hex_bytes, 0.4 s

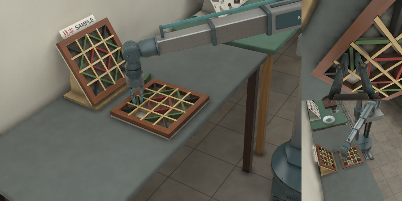R -135 882 1318, 0 100 0, 99 0 14, 16. Camera 910, -5 56 83, 100 9 0

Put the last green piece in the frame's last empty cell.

7FC7F672A800800801D5A
